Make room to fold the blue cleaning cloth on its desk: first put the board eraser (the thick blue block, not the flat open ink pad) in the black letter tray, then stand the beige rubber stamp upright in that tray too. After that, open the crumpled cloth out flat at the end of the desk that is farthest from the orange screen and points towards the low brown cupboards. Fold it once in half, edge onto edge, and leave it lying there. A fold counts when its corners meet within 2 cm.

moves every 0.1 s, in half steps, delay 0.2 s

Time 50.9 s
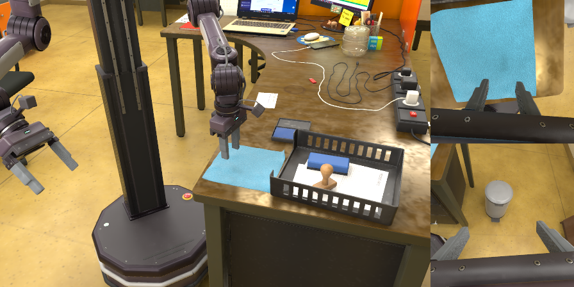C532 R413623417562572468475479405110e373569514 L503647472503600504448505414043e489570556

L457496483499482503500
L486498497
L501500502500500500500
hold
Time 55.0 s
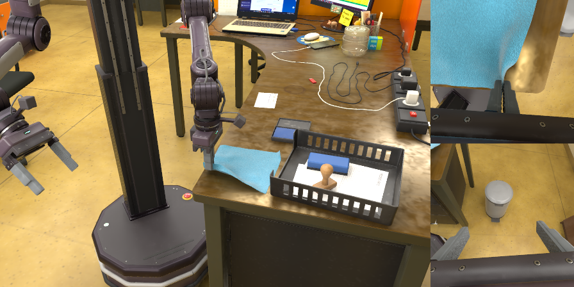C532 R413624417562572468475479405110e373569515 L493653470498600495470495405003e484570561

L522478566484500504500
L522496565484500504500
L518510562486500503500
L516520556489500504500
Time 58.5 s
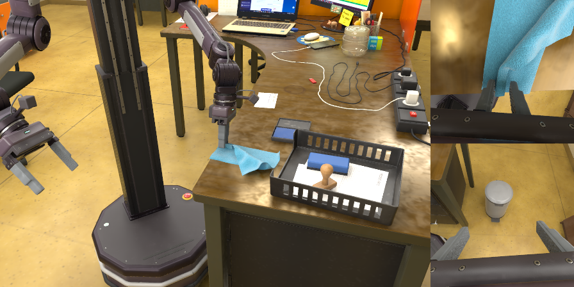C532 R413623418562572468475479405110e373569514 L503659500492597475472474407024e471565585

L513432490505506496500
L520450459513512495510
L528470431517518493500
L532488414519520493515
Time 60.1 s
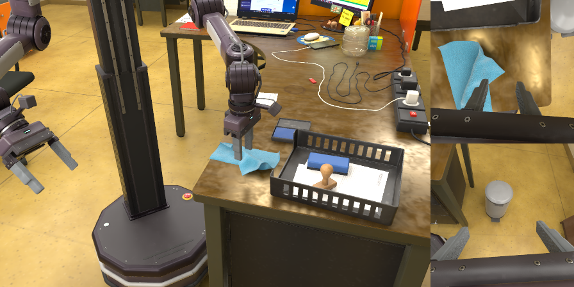C532 R413623418562572468475479405110e373569515 L516644466502600503445504417045e494569550

L500498500
hold
hold
L499532509500506500497
L502564514500510500500
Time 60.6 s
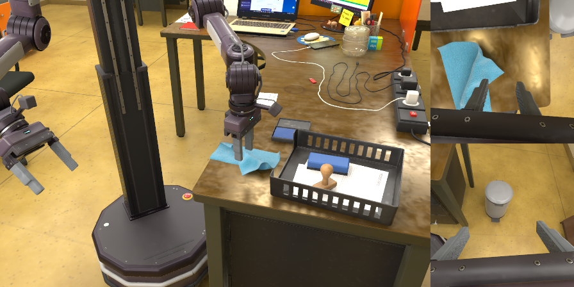C532 R413623417562572468475479405110e373569515 L516643465502600503445504417045e494569549

L502574516500512500500
L501564513498510501500
L499546509
L500528506500502500500e514496486
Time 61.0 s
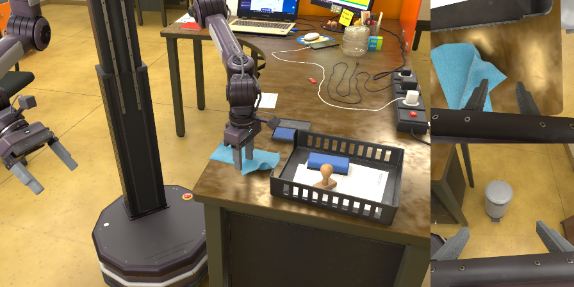C532 R413623417562572468475479405110e373569515 L516657468502600503439504421042e497568548

L501512502
hold
hold
hold
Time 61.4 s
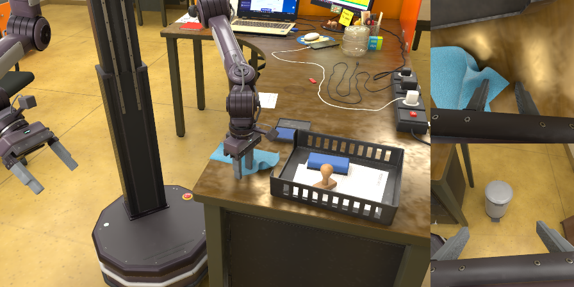C532 R413623418562572468475479405110e373569515 L516661468502600503437504422042e499567546

hold
L501504502500498500460
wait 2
R501498502
hold
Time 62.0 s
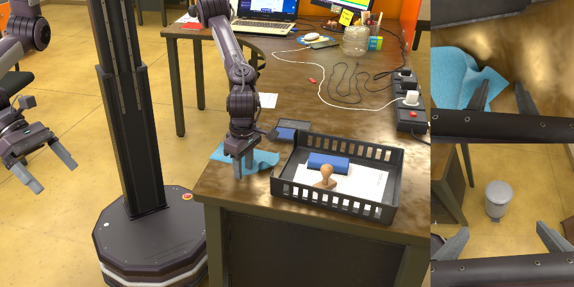C532 R413623418562572468475479405110e373569514 L516661468502600503437504422034e499567546

hold
hold
hold
hold
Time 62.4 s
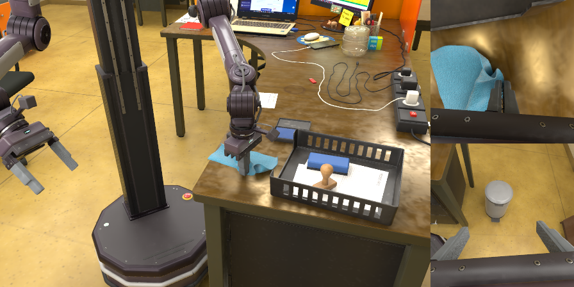C532 R413623418562572468475479405110e373569514 L517661468503600503438504422002e499567546

hold
L502480506495504504500
L509454512490510508500
L525440518489516511500
L536442526489522511500
L549454536489526511500
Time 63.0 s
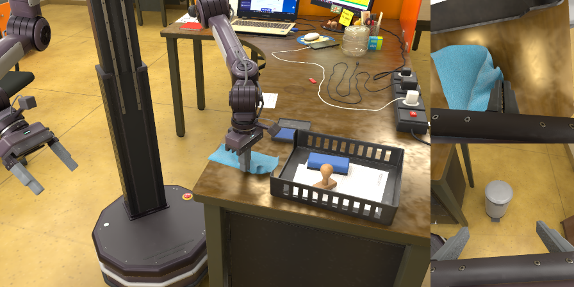C532 R413624417562572468475479405110e373569515 L518655469499600498434498425002e497569552

L556468542490530513500
L555488545492530512500
L550508545494528511500
L542522541495522509500
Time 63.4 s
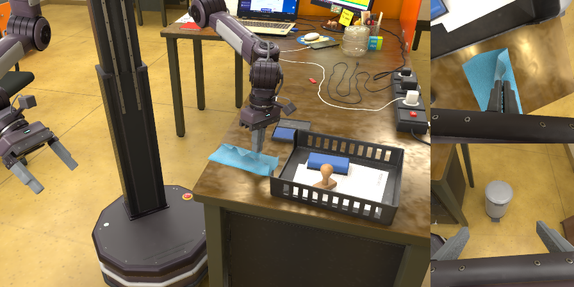C532 R413623418562572468475479405110e373569515 L529646477489599492421486441002e496569555

L533526534496516506500
L524528527497512503500
L517528521500508500500
L509518512
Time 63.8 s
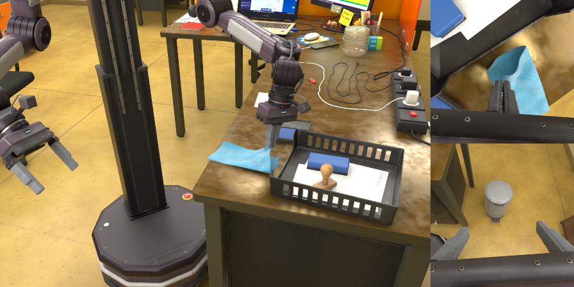C532 R413623418562572468475479405110e373569515 L538651485482598490413479454002e502568555

hold
hold
hold
L499498503
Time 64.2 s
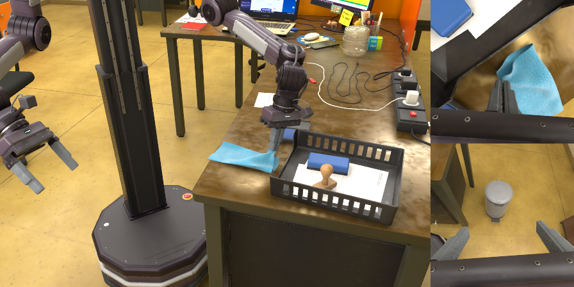C532 R413623418562572468475479405110e373569515 L539655487482598491412480456002e503568555

hold
L499502498498504501500
L500510489497512503500
L501514482498516505500
L501514482500516504500
L502510488499512503500
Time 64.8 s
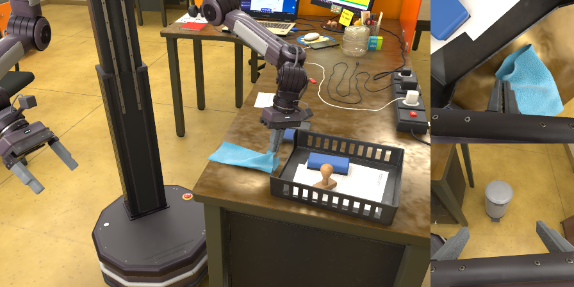C532 R413623418562572468475479405110e373569515 L539656485480597491410478462002e507567552

hold
hold
hold
L498498501
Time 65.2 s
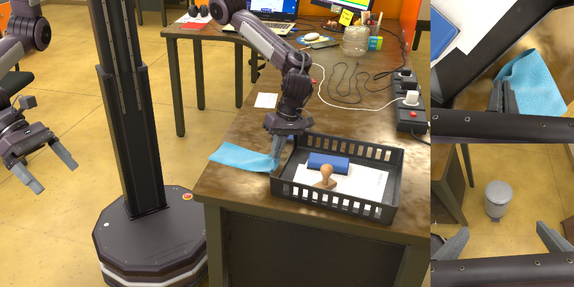C532 R413623417562572468475479405110e373569515 L540658483477597492408476468002e509565549

hold
L497498499
L496498501
hold
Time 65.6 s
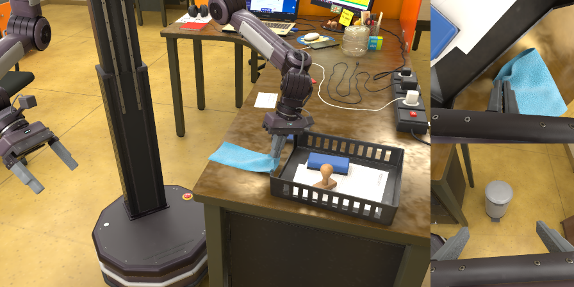C532 R413623418562572468475479405110e373569515 L540658483477597492408476468002e509565549

hold
hold
L504500505
L510500509500500500520
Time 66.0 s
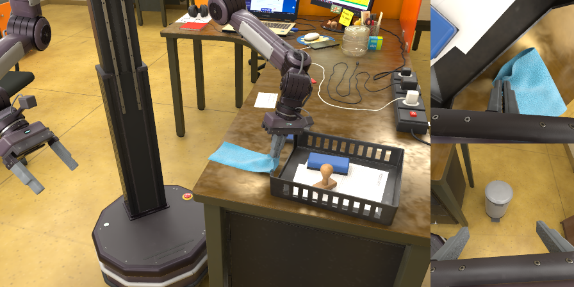C532 R413623418562572468475479405110e373569515 L539658483477597492408476468002e509566549

hold
hold
hold
hold
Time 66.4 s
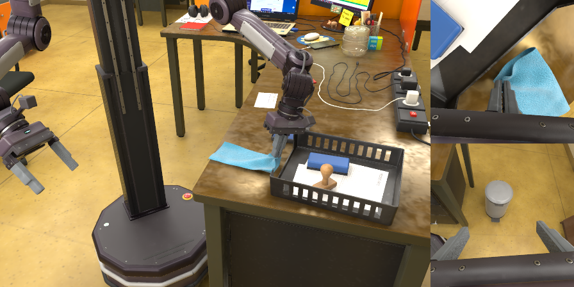C532 R413623418562572468475479405110e373569515 L541658484477597492408476468002e510565549

hold
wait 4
L501498504
hold
hold
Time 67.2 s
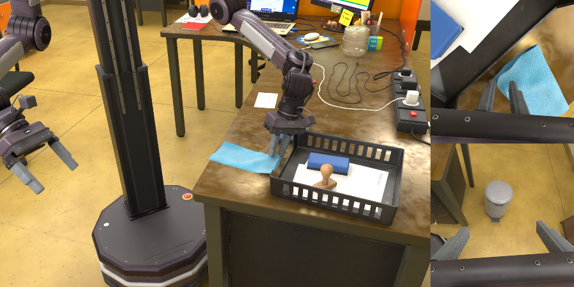C532 R413623418562572468475479405110e373569515 L541658484477597492408476468022e510565549

hold
L506468504
L512438508
L509426518499500498500
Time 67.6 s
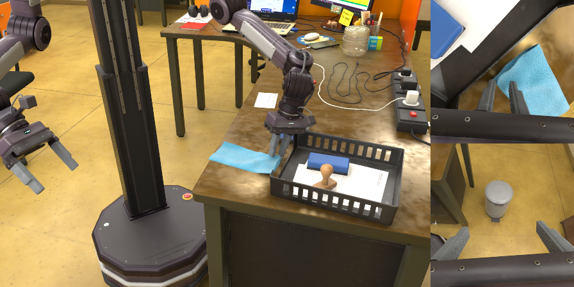C532 R413623418562572468475479405110e373569515 L542656484477597492408476468022e509566550

L503430529500500494507
L497438546498500484500
L488444561497500475513
L482448572498498473500
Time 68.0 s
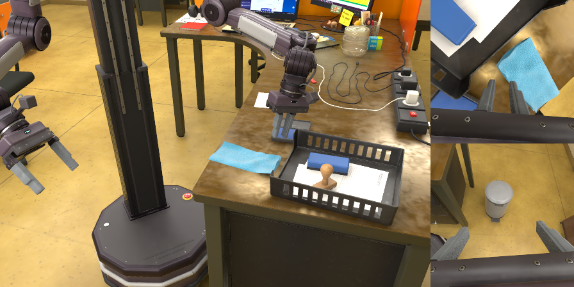C532 R413623418562572468475479405110e373569515 L543641490484598491407482468028e501568555

L480450575497498471505
L480452573497498471500
L482456568498498473500
L489472541
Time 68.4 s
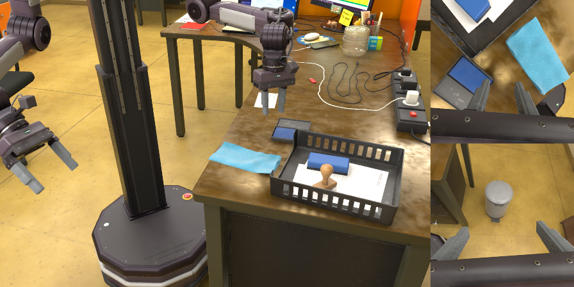C532 R413623418562572468475479405110e373569515 L539630506506599489406502467040e489568578

L494490513499500496500
hold
hold
hold
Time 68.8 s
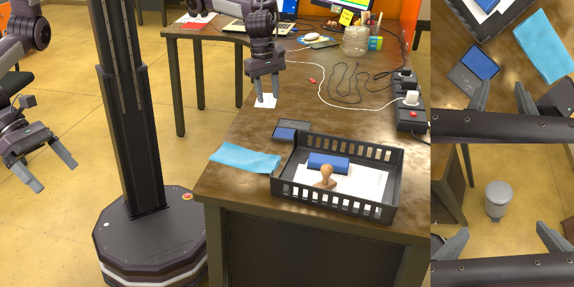C532 R413623418562572468475479405110e373569514 L538626511513598488406508466040e489565588

hold
L496498506
hold
L499500503
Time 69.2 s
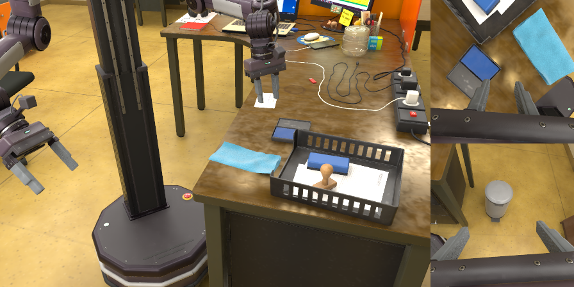C532 R413623418562572468475479405110e373569514 L538626511513598488406508466040e489565588

hold
hold
hold
hold
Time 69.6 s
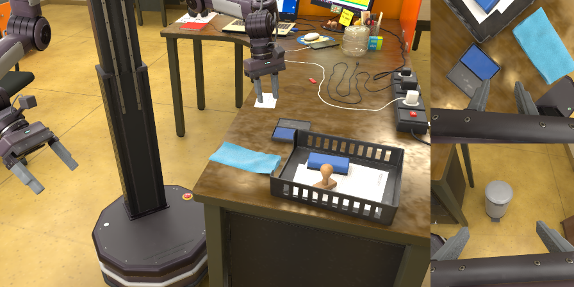C532 R413623418562572468475479405110e373569514 L538626511513598488406508466040e489565588

hold
hold
hold
hold
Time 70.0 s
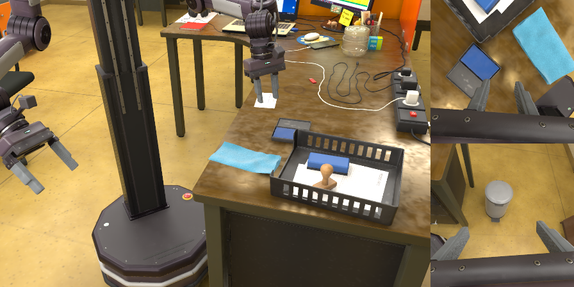C532 R413623418562572468475479405110e373569514 L538626511513598488406508466040e489565588

done
